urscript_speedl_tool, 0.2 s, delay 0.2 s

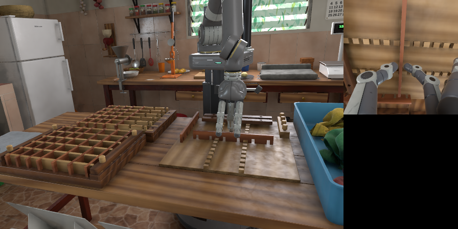R 210 339 893, 0 100 0, -33 0 -94, 14, tips 0 -20 176, 30 125 157, 0 18 178, -30 125 157. Base. Camera 418, -2 30 95, 100 6 0

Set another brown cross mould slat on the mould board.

speedl(in_tool([-0.003, -0.003, 0.046, 0.00, 0.00, 0.00]), a=5)
rq_move(231)
set_thumb([0.000, 0.000, 0.000])
set_index([0.000, 0.000, 0.000])
set_middle([0.000, 0.000, 0.000])
set_ring([0.000, 0.000, 0.000])
set_base([0.000, 0.000, 0.00])
